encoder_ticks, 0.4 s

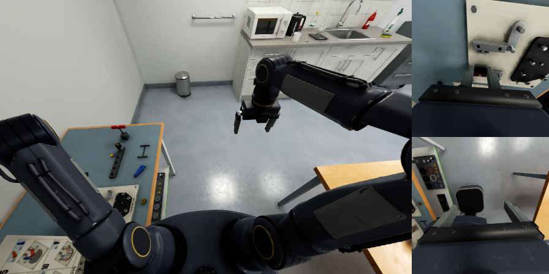R joints -4 7 13 97 -21 83 20, 394 -207 370, 0 0 -100, 0 -100 0, 110. L joints 21 40 -41 105 -2 34 -49, 244 517 42, -27 4 -96, 0 -100 -4, 29. Torso joints 586. Base. Camera 48 -6 773, 62 -5 -78, -8 -100 0
2007,2129,2193,3146,1810,2991,2278,110,2293,2506,1580,3245,2031,2433,1495,29,586,0,0,2048

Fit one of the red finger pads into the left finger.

2007,2129,2193,3146,1810,2991,2278,110,2333,2518,1613,3223,2047,2449,1466,0,586,0,0,2048
